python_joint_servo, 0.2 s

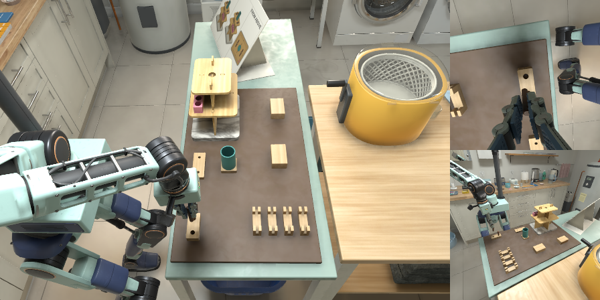R joints 85 51 91 130 -52 62 -62, 368 -64 151, 1 12 -99, -99 -12 -3, 11. Torso joints 329. Base. Camera 515 -478 953, -6 61 -79, 100 3 -5
arm.servo_j([1.489, 0.889, 1.581, 2.264, -0.911, 1.081, -1.077])
arm.gripper.move(0.011)
torso.move(0.329)
base.move(0.000, 0.000, 0.000)

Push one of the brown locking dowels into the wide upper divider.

arm.servo_j([1.415, 0.787, 1.628, 2.291, -0.933, 1.103, -1.037])
arm.gripper.move(0.000)
